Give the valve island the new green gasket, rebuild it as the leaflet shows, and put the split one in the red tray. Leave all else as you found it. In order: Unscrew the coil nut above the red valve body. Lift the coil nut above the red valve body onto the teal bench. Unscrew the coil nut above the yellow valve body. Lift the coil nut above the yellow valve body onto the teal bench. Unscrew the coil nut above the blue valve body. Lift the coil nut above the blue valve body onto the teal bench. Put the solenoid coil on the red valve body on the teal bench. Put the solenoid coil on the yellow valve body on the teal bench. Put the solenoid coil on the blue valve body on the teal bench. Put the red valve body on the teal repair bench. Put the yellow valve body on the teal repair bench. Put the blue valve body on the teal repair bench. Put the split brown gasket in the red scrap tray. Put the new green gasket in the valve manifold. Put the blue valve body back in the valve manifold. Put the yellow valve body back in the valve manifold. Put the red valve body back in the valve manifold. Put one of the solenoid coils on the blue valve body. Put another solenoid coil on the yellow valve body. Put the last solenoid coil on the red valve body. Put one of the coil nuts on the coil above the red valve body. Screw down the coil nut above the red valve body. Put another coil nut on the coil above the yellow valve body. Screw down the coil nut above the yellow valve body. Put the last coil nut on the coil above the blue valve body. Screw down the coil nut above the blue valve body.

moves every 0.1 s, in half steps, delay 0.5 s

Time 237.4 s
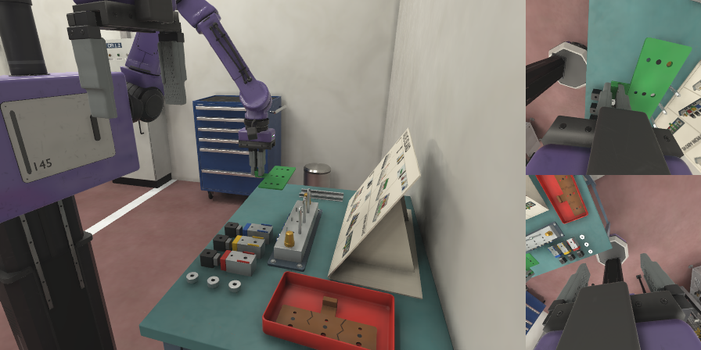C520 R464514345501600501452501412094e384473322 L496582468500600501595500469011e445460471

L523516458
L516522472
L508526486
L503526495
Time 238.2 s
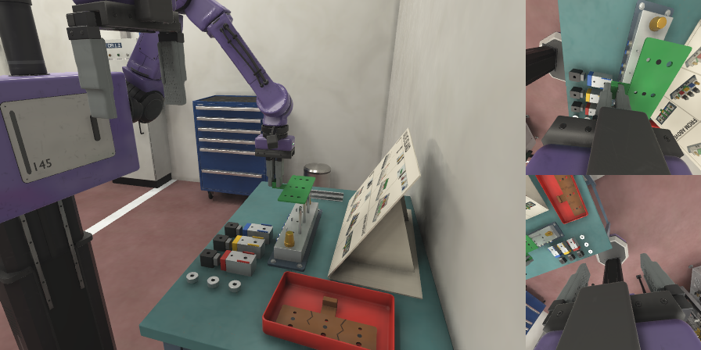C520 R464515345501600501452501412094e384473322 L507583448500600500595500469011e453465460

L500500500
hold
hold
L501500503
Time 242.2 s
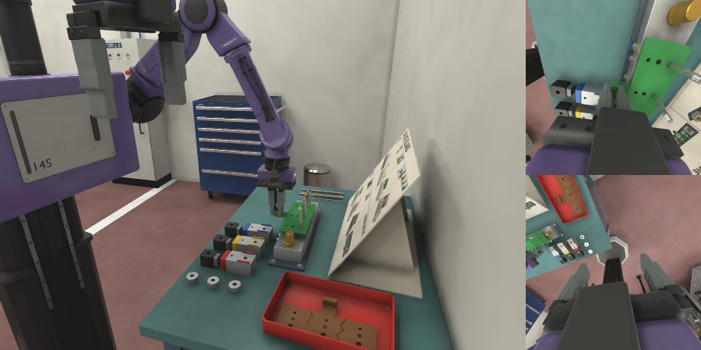C520 R464515345501600501452501412094e384473322 L508603448500600500595500468011e466476457

L501508503
L501510503
L501508503
L500510500
L500508500
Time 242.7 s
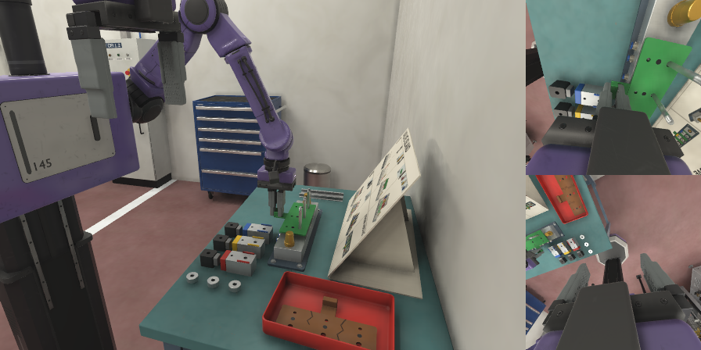C520 R464515345501600501452501412094e384473322 L508604448500600500595500468011e467476456

L500508500
L500506500
hold
hold
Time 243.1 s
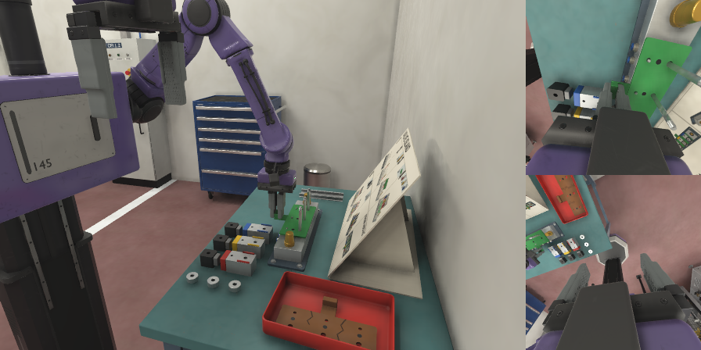C520 R464515345501600501452501412094e384473322 L508606448500600500595500468011e467477457

hold
hold
L499502502499500502515
hold
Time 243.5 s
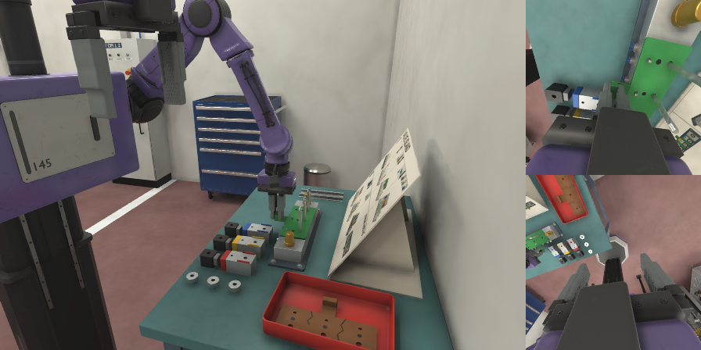C520 R464514345501600501452501412094e384473322 L508607448501600500595499468011e468478456

L500500500
hold
hold
hold
L500490500
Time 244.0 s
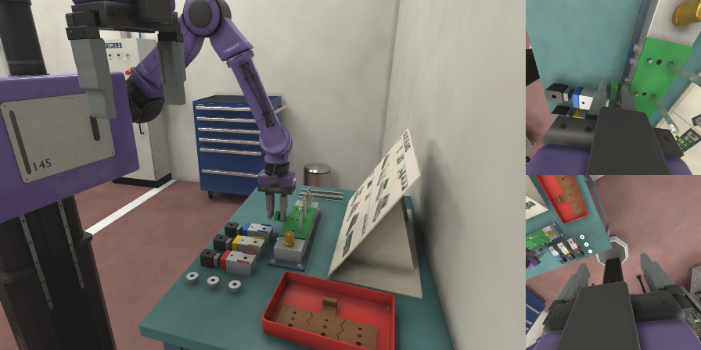C520 R464515345501600501452501412094e384473322 L508607448501600500595499468026e468478457

L500478500
L500462500
L500454500502504501500
L498452499502520501500
L495454497500542500524
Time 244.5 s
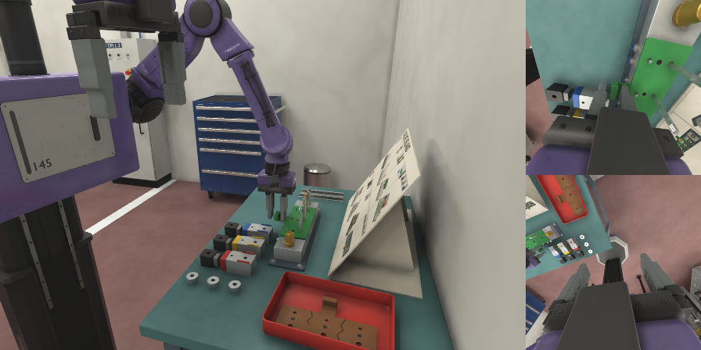C520 R464514345501600501452501412094e384473322 L508607448500600500595500468026e468478457

L488460493500560500500e474474534
L481466489500572500500
L474476485500576500500
L468486480500580500500
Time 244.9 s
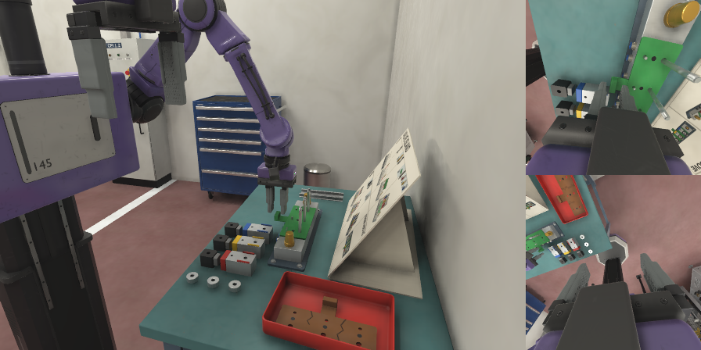C520 R464515345501600501452501412094e384473322 L508601448500600500594500467026e465475457

L465496476500580500500
L466502474500580500500
L467510477500578500500
L469516478500578500500
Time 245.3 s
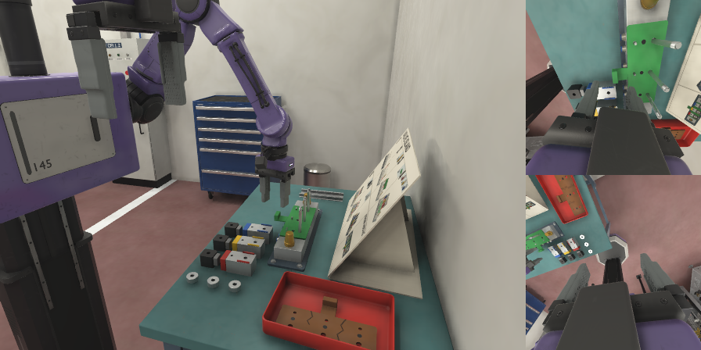C520 R464515345501600501452501412094e384473322 L505594447500600500578500438050e461470462

L471524482500578500500
L477530485500580500500e524516514
L482536487500580500500
L488540493500574500500
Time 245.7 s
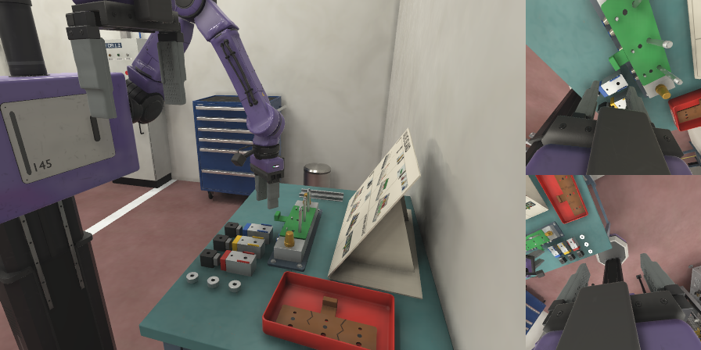C520 R464514345501600501452501412094e384473322 L500593443501600500542500409050e459469465

L490546497500554500500
L496548500
L497550501
L500548500
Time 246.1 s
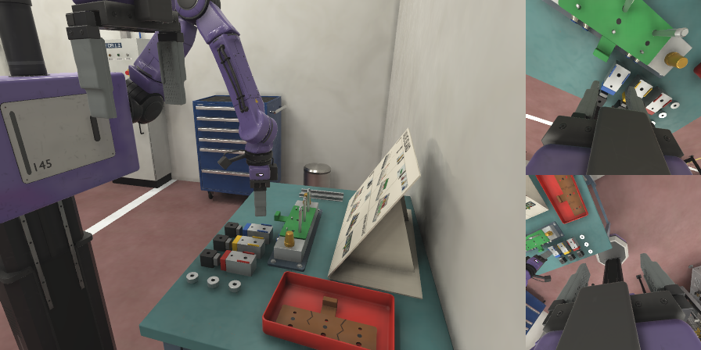C520 R464514345501600501452501412094e384473322 L495597441501600500498500400050e461470467

L500544500
L500538500
L498528499
L498520499
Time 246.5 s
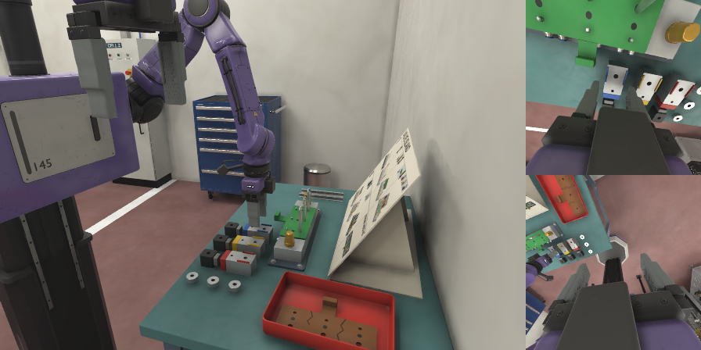C520 R464514345501600501452501412094e384473322 L494606440500600500468500405050e468476466

hold
L500506500
hold
hold
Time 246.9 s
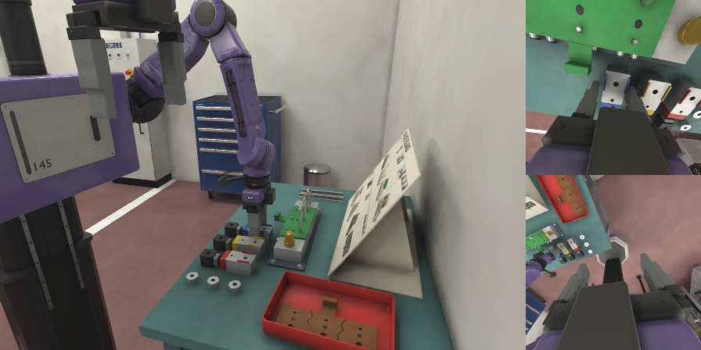C520 R464515345501600501452501412094e384473322 L494612440500600500469500405050e471479462

hold
L500498500500500500493
hold
L500500500500500500493
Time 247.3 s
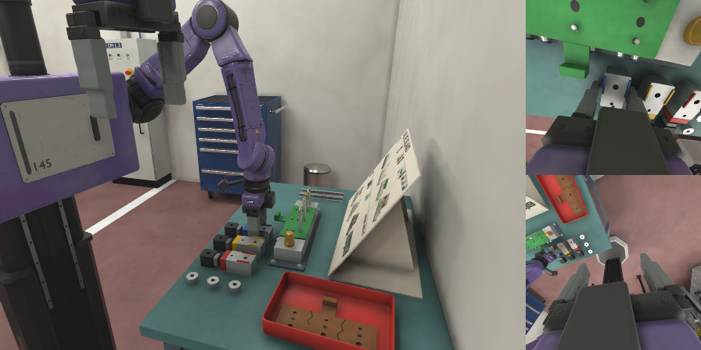C520 R464515345501600501452501412094e384473322 L494614440500600500469500405050e472481461

L500500500
L500500500500500500493
hold
hold
L500500500500500500504
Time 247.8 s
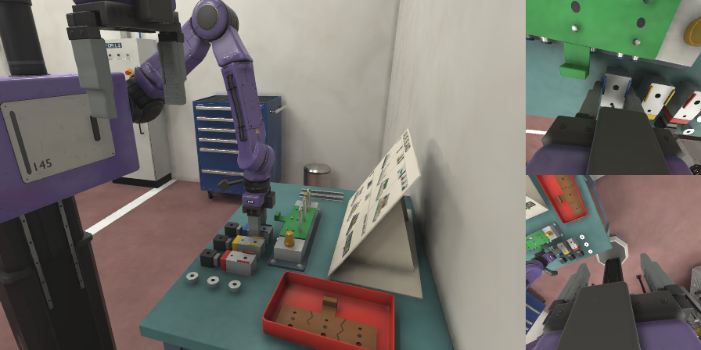C520 R464515345501600501452501412094e384473322 L494614440500600500469500405043e472481461

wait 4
L500490500
L500476500
L498458499
L498442499
L498424499e462456547
L501412498
